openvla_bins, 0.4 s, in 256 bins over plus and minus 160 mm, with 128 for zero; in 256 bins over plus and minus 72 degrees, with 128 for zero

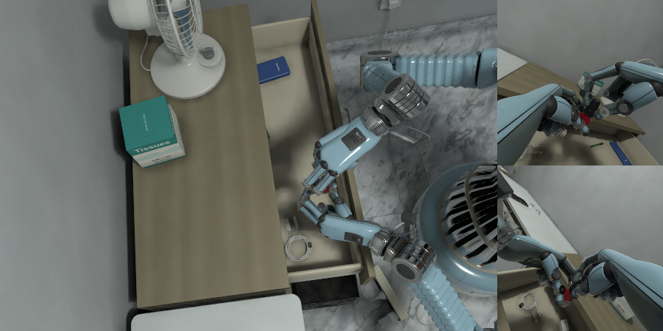R 170 31 1021, -6 39 92, -82 50 -27, 14, tips 17 74 127, 26 104 128, 7 105 128, -9 64 57, -22 62 51. L 174 54 1061, -1 -77 64, 99 -7 -8, 23, tips 16 -70 127, 25 -110 128, 7 -109 127, -10 -64 58, -22 -63 51. Camera 1269, -11 -35 -93

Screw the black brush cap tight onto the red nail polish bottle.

128 127 127 130 134 144 1 128 128 128 128 128 128 128 127 127 128 128 128 128 128 128 128 128 128 127 124 118 52 127 140 130 129 118 130 129 120 130 128 129 128 128 128 128
